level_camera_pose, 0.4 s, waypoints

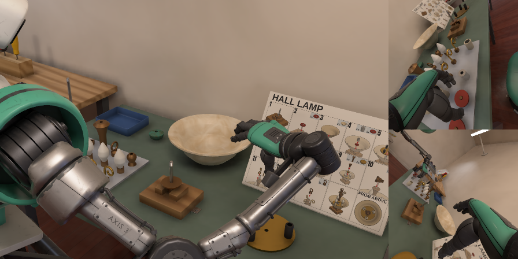R 139 512 829, -10 81 57, -62 -50 60, 96, tips 15 -12 123, 21 106 124, 4 106 125, -13 107 122, -28 104 102. L -478 730 1151, 1 100 0, -100 1 -6, 60, tips 15 -9 124, 24 -84 125, 6 -85 125, -10 -40 66, -21 -39 59. Base. Camera 1504, 1 47 88, 100 -1 0
R535628457490581557438450560096t500500500i500500500m500500500r500500500l500500500 L380682538501600500400501494060t500500500i500500500m500500500r500500500l500500500 B500500500

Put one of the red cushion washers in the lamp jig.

L380690537500600500400500494060m500501500
